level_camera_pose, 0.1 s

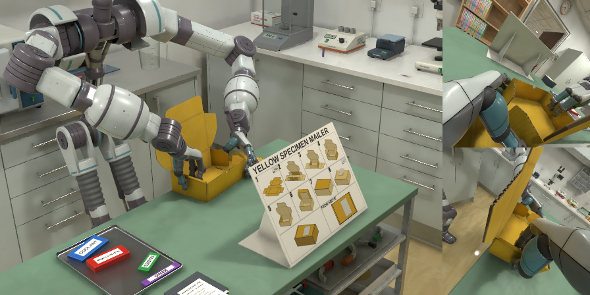R -135 976 1812, -1 100 -1, 61 2 79, 14, tips 21 42 151, 29 77 154, 6 77 153. L -4 993 1979, -59 38 -71, -77 0 64, 119, tips 21 31 141, 30 -147 142, 5 -148 143. Base. Camera 1905, -1 42 91, 100 2 0
R466744703499600499561502579014t500500500i500500500m500500500 L499748745441538429423500564119t500500500i500500500m500500500 B500500500

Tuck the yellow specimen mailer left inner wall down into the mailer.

R466744703499600499561502579022t500494501i500504500m500503500 Li500501501
